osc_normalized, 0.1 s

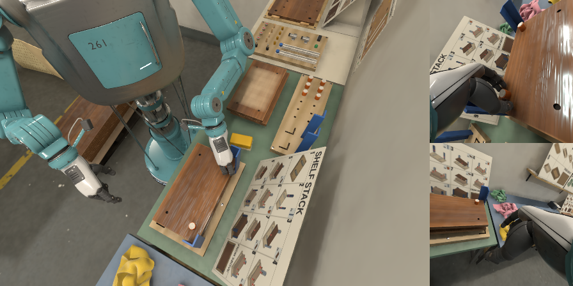R 433 -163 221, -1 25 -97, 100 -1 -1, 47, tips 16 4 125, 16 89 125, 6 44 74. L 469 161 119, 1 10 -99, -100 6 0, 36, tips 15 -21 125, 24 -73 126, 6 -72 125. Base. Camera 719 62 808, -43 13 -89, 41 91 -6

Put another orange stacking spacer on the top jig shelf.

[0.000, 0.000, 0.000, 0.000, 0.000, 0.000, 0.03, 0.000, 0.000, 0.000, 0.000, 0.000, 0.000, 0.000, 0.000, 0.000, 0.000, 0.000, 0.009, 0.000, 0.000, 0.000, 0.24, 0.000, 0.000, 0.000, 0.000, 0.000, 0.000, 0.000, 0.000, 0.000, 0.000, 0.000, 0.000]
